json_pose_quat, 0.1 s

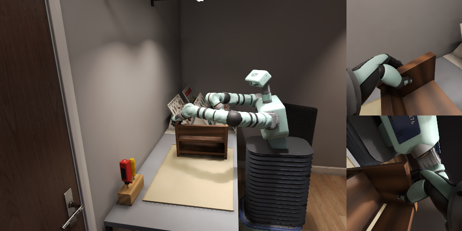R 352 210 242, -1 36 -93, -100 -3 0, 11, tips 13 28 104, 18 51 105, 2 52 105. L 680 221 241, 1 -57 -82, -100 -2 0, 11, tips 13 -27 104, 18 -50 105, 1 -51 104. Base. Camera 345 1796 821, 21 -93 -31, -98 -21 -4
{"right": {"position": [0.352, 0.210, 0.242], "rotation": [0.126, -0.704, 0.686, 0.131], "gripper": 0.011, "thumb": [0.013, 0.028, 0.104], "index": [0.018, 0.051, 0.105], "middle": [0.002, 0.052, 0.105]}, "left": {"position": [0.680, 0.221, 0.241], "rotation": [0.211, 0.682, -0.667, 0.212], "gripper": 0.011, "thumb": [0.013, -0.027, 0.104], "index": [0.018, -0.050, 0.105], "middle": [0.001, -0.051, 0.104]}, "base": [0.000, 0.000, 0.000]}

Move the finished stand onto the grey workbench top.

{"right": {"position": [0.352, 0.211, 0.248], "rotation": [0.127, -0.704, 0.686, 0.131], "gripper": 0.000, "thumb": [0.022, 0.074, 0.067], "index": [0.015, 0.014, 0.080], "middle": [0.004, 0.033, 0.094]}, "left": {"position": [0.681, 0.222, 0.245], "gripper": 0.000, "thumb": [0.022, -0.074, 0.066], "index": [0.016, -0.015, 0.081], "middle": [0.005, -0.033, 0.095]}}
